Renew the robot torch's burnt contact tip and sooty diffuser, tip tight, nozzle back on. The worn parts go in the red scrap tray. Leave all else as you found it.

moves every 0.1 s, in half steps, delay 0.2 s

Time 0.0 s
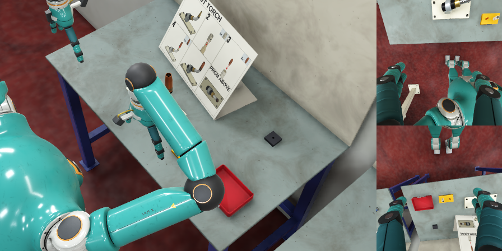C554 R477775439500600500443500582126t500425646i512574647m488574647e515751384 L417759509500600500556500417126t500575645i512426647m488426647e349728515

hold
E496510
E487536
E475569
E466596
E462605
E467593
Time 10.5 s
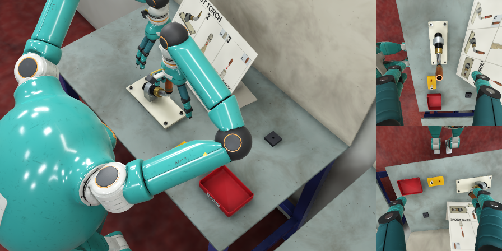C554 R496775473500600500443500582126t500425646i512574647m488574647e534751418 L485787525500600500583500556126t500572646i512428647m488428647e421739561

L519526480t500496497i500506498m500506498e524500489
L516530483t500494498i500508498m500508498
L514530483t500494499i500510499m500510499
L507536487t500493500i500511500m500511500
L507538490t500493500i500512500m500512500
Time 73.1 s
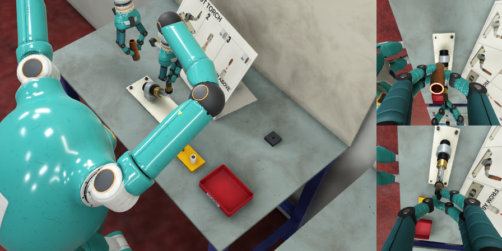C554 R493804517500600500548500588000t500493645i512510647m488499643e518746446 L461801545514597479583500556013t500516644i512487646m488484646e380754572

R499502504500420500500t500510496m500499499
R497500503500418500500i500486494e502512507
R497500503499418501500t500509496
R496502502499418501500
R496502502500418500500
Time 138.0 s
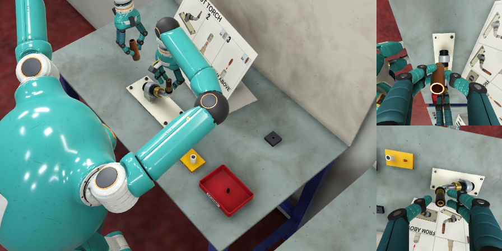C554 R491809516500600500421500562027t500477645i512522647m488522647e521757448 L461801545514597479583500556013t500516645i512488646m488484646e379752572

Rt500505500i500494500m500495500
Rt500505500i500495500m500495500
Rt500505500i500495500m500495500
Rt500505500i500494500m500495500
Rt500505500i500494500m500499500
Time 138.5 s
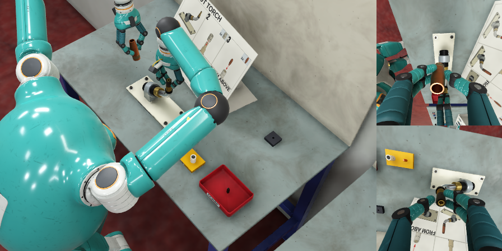C554 R491809517500600500421500562014t500485645i512515647m488516647e522757448 L461801545514597479583500556013t500516645i512488646m488484646e379752572

Rt500502499i500498499m500498499
Rt500506497i500495498m500494498
Rt500509496i500493497m500491497
hold
Ri500493497
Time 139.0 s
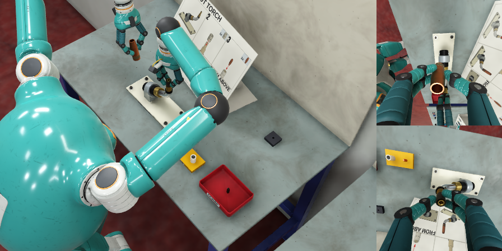C554 R491809517500600500421500562009t500487645i512513647m488514647e521757448 L461801546514597479583500556013t500516645i512488646m488484646e379752572

hold
hold
R500498500
R501496499
R501494499
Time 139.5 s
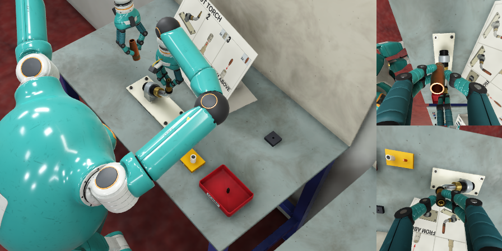C554 R491809517500600500421500562009t500487645i512512646m488514647e521757448 L461801546514597479583500556013t500516645i512488646m488484646e379752572

R501492499
R501490499
R501488499t500509497m500491497
R501488499t500510496i500492497m500490496
R500486500t500511495i500491497m500489496
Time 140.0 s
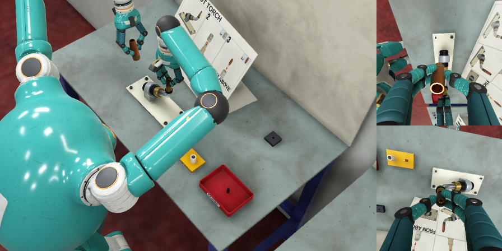C554 R491807516500600500421500562009t500487645i512512646m488514647e521756448 L461801546514597479583500556013t500516645i512488646m488484646e379752572

R500488500t500512494i500491496m500488495
R500488500t500510496i500492497m500490496
R500490500t500507497i500494498m500491497
R499488499
R499488499t500508497
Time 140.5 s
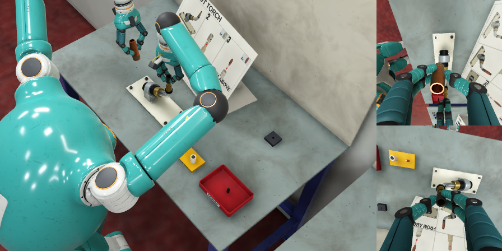C554 R491804516500600500421500562008t500488645i512512646m488514647e521755448 L461801545514597479583500556013t500516645i512488646m488484646e379752572

R500488500
R500488500e497488497
R500488500 Le501508501
R500488500e497492497
R501494499
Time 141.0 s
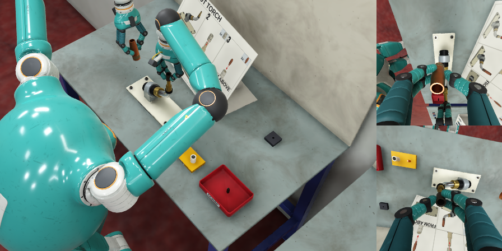C554 R491800516501600500421500562009t500487645i512512646m488514647e520752448 L462801545514597479583500556013t500516645i512488646m488484646e379752571

R500486500
hold
hold
hold
R500500500
R504500493
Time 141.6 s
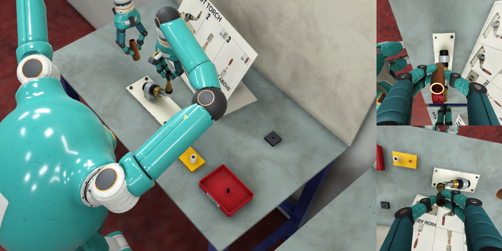C554 R491799516500600500421500562009t500487645i512512646m488514647e520752448 L461801546514597479583500556013t500516645i512488646m488484646e380754572

R509498484500502500500
R516498474500504500500
R519500468500504500500
R521500463499504501500
R523500461499504501500
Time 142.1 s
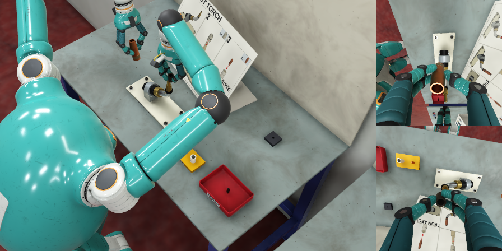C554 R494799511501600500423500563009t500487645i512512646m488514647e523752443 L461801545514597479583500556013t500516645i512488646m488484646e380754572

R523502461500504500500e523496458
R523502458500506500500
R524502457500506500500
R524510457499506501500
R526510455500506500500
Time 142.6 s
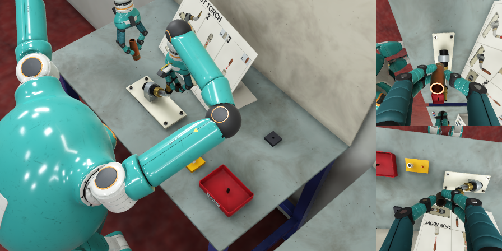C554 R500800500500600500426500567009t500487645i512512646m488514647e529752432 L461801545514597479583500556013t500516645i512488646m488484646e380753572

R527514454500506500500 Lt500470484i500521490m500530484
R527518451499506501500
R527522448499506501500e517506444
R528526447500506500500
R528526447499506499500
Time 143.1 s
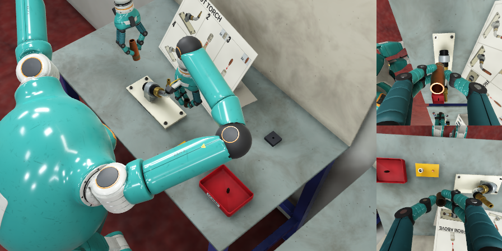C554 R507804488499600500430499571009t500487645i512512646m488514647e535754418 L461801545514597479583500556013t500516645i512487646m488484646e380753572

R528528447499508499500
R528536447500508500500
R528540447500506500500
R528540447500506500500
R525540450499508501500
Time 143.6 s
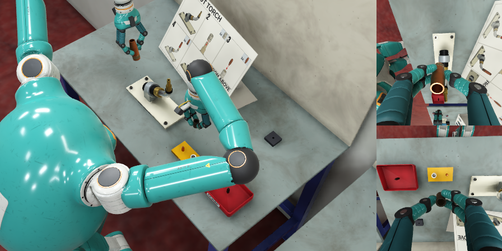C554 R516814472500600500435500576009t500487645i512512646m488514647e538759402 L461801545514597479583500556013t500516645i512487646m488484646e380753572

R527540451499508501500
R525542453500506500500
R524542454499506499500e494510448
R523542455499506499500 Le500500500
R521540460500506500500e493512455
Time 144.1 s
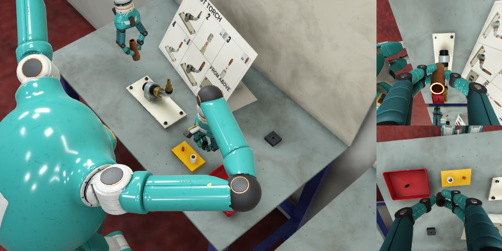C554 R522824460500600500439500579008t500487645i512512646m488514647e538763387 L462801545514597479583500556013t500516645i512487646m488484646e380755572

R521534463501506499500t500509496 Le497484497
R518548457t500511495i500493497m500490496e493524458
R523530461501502499500t500509496i500494498m500491497 Le499492499
R516542460i500495498m500492497e490520461
R515530470m500491497 Le497484497
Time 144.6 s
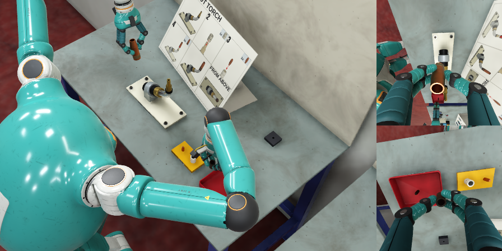C554 R527836449499600499443500582008t500487645i512512646m488514647e536766375 L461802546513597479583501556013t500516645i512487646m488484646e380755572

R508546474t500510495i500493497m500490496e498524482
R510530493t500509496i500494498m500491497 Le497486497
R500548494t500510495i500493497m500490496e507528501
R502532504t500509497i500495498m500491497
R497540500t500508497
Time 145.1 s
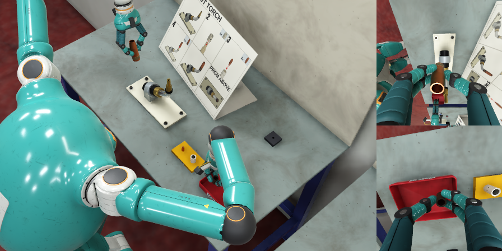C554 R530844444501600500443500582008t500488645i512512646m488514647e535769371 L462801545515597479583500556013t500516645i512488646m488484646e379753572

R500522500
R499512499
hold
hold
hold
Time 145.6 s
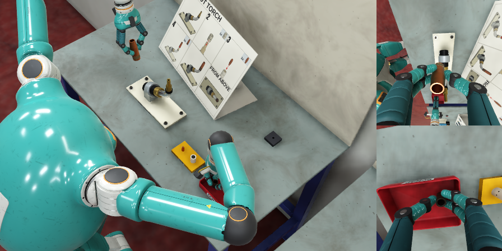C554 R530850444500600500443500582008t500487645i512512646m488514647e536772372 L461801545514597479583500556013t500516645i512488646m488484646e380754572

Rt500504498i500498499m500496498
Rt500499500i500499500m500499500
Rt500498500i500501500m500502500
Rt500498500i500503500m500503500
Rt500497500i500504500m500504500
Rt500492500i500509500m500508500
Rt500493500m500505500
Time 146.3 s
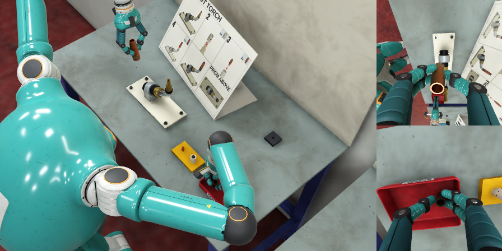C554 R530850444500600500443500582013t500484645i512514646m488516647e536772372 L461801545514597479583500556013t500516645i512488646m488484646e380754572

hold
Ri500504500m500502500
Ri500504500
Rm500500499
hold
Ri500503501
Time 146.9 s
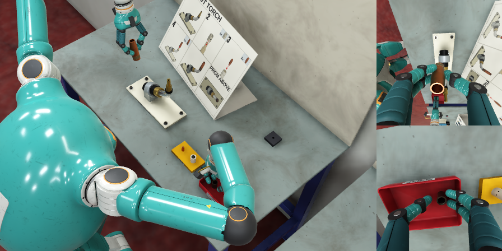C554 R530850444500600500443500582027t500477645i512522646m488522647e536772372 L461801545514597479583500556013t500516645i512488646m488484646e380754572

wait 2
R500484500i500502501m500500501
R501468499
R501462499i500499500
R499466501t500499500m500501500
R492472512500494500500
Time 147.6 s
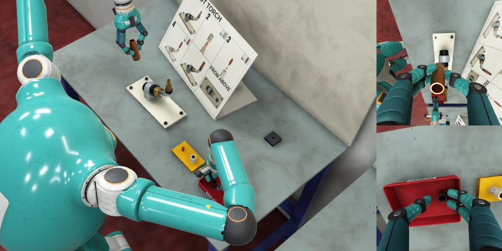C554 R530846444500600500443500582029t500477645i512524647m488522647e535770371 L461801546514597479583500556013t500516645i512488646m488484646e380754572

R482478525500488500500
R471482539500486500500
R463484551500486500500t500499500i500501500
R461490551499484501500e516498559
R463498548501484501500m500501500 Le500496500
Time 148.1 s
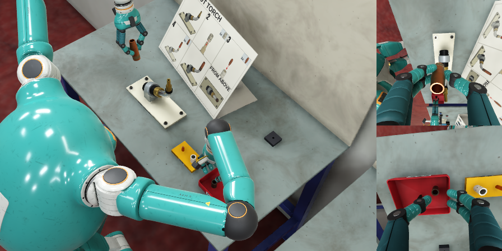C554 R525839450500600500436500577029t500476645i512523647m488523647e537770379 L461801545514597479583500556013t500516645i512488646m488484646e380754572

R465504544501484501500e512502555
R464512541499482501500 Le503514503
R473496540501484499500e506500549
R477506533501486499500 Le497488497
R481526520499492501500
